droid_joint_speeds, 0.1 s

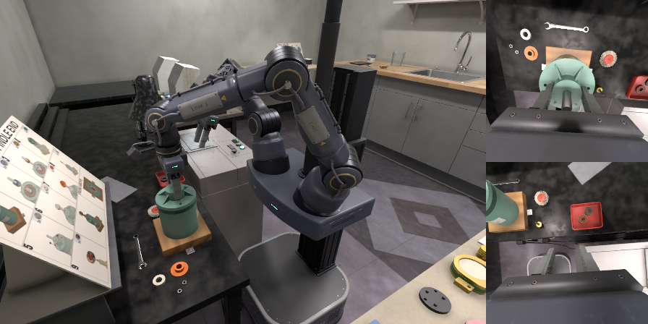R joints 87 41 123 134 -65 78 57, 335 -241 953, 38 0 -93, 0 -100 0, 48. L joints -33 44 -5 77 -15 70 35, 500 -2 934, 0 0 -100, 0 -100 0, 54. Torso joints 440. Base. Camera 609 622 1366, -41 -77 -49, -88 48 0

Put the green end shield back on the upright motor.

[0.00, 0.00, 0.00, 0.00, 0.00, 0.00, 0.00, 0.57, 0.02, 0.04, 0.00, 0.04, -0.01, -0.09, 0.01, 0.60, 0.000, 0.000, 0.000, 0.00]
